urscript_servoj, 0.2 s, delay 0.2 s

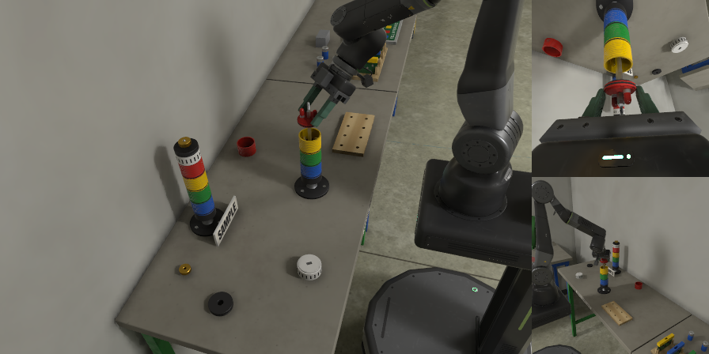R joints 16 15 106 54 49 86, 465 -15 253, 49 49 -72, -71 71 0, 55. Torso joints 520. Base. Camera 200 856 911, 31 -66 -69, -94 -34 -10
servoj([0.2757, 0.2601, 1.8537, 0.9373, 0.8473, 1.4965])
rq_move(127)
set_torso([0.520])
set_base([0.000, 0.000, 0.0000])

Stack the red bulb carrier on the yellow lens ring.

servoj([0.2880, 0.3210, 1.8787, 1.0006, 0.8072, 1.3932])
rq_move(149)
set_base([0.000, 0.000, -0.0001])
